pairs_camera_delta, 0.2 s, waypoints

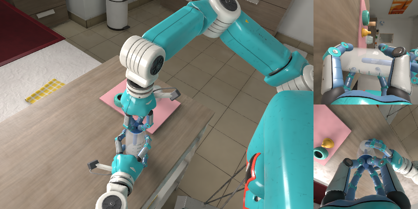R -55 52 585, -13 67 73, -58 54 -61, 11, tips 0 -12 123, 13 0 123, 0 13 123, -12 0 122. L -65 115 648, 16 -57 80, -58 -71 -40, 76, tips 0 46 123, 45 0 123, 0 -44 123, -42 0 123. Base. Camera 611, 12 -67 -73

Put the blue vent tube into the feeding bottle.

R: position x=-1 y=+3 z=+3 grip=-11 thumb thumb_x=+0 thumb_y=+8 thumb_z=-5 index index_x=-13 index_y=+1 index_z=-6 middle middle_x=-2 middle_y=-14 middle_z=-8 ring ring_x=+10 ring_y=+1 ring_z=-6 | L: position x=+0 y=+0 z=+0 rotation rx=+0.1 ry=+0.1 rz=+0.0 grip=-15 thumb thumb_x=+0 thumb_y=-21 thumb_z=-3 index index_x=-35 index_y=-2 index_z=-10 middle middle_x=+5 middle_y=+35 middle_z=-11 ring ring_x=+30 ring_y=-2 ring_z=-9 | base forward=+0 left=+0 turn_left=+0.0
